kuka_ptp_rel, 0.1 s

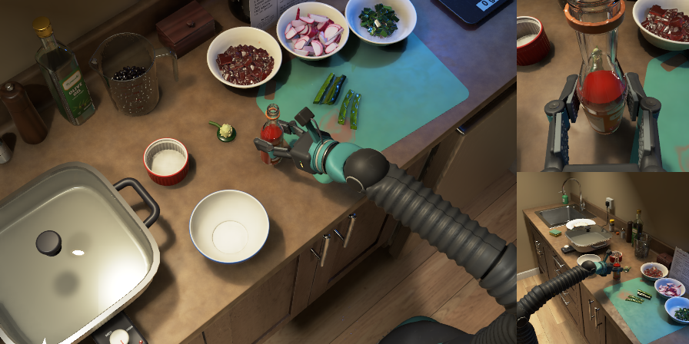R joints -11 -8 96 3 28 -3, 622 113 992, 89 19 -42, 21 -98 0, 45. Torso joints 155. Camera 102 584 2181, 35 -30 -89, -64 -77 0

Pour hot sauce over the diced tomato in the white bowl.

PTP_REL {A1 -0.01, A2 0.10, A3 -1.15, A4 -0.10, A5 1.00, A6 0.12}
GRIP(34.9)
